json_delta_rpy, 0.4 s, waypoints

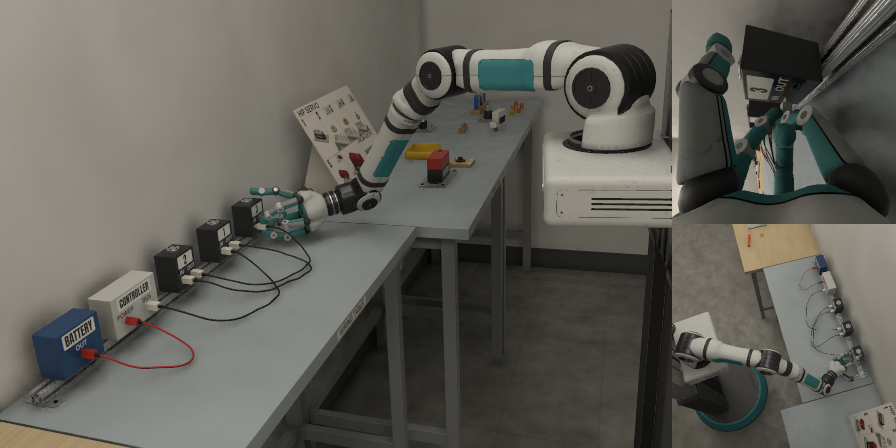R 798 -218 55, 86 49 -16, -44 52 -73, 69, tips 0 -91 146, -9 3 130, 10 12 148, 13 -17 93, -6 -6 146. Base. Camera 179 1300 610, 27 -91 -33, -96 -26 -7

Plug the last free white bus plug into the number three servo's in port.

{"arm": {"position": {"x": 6.0, "y": -0.2, "z": 0.8}, "rotation": {"roll": 0.0, "pitch": -0.4, "yaw": 0.0}, "grip": 0.34, "index": {"index_x": 1.8, "index_y": -1.7, "index_z": 2.2}, "middle": {"middle_x": -8.2, "middle_y": -11.5, "middle_z": -7.5}, "ring": {"ring_x": 0.0, "ring_y": 0.1, "ring_z": 0.3}, "little": {"little_x": 9.7, "little_y": 7.5, "little_z": -7.3}}}
